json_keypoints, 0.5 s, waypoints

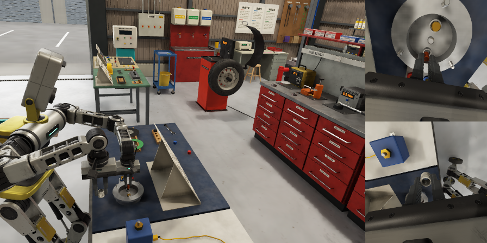R 454 -344 263, 0 0 -100, -94 -35 0, 20. L 472 -33 58, 0 0 -100, -94 -35 0, 11. Base. Camera 741 -1073 886, -2 91 -41, 100 5 6
{"right": {"points": [454.1, -343.4, 382.7, 473.0, -336.6, 262.7, 435.0, -350.6, 262.7]}, "left": {"points": [472.8, -33.7, 177.9, 458.0, -38.6, 57.9, 486.7, -27.9, 57.9]}, "base": [0.0, 0.0, 0.000]}

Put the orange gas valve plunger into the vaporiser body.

{"right": {"points": [454.0, -343.3, 383.0, 471.8, -336.8, 263.0, 436.2, -350.1, 263.0]}, "left": {"points": [472.3, -34.7, 174.0, 458.7, -39.2, 54.1, 484.8, -29.5, 54.0]}, "base": [-0.2, 0.1, 0.000]}
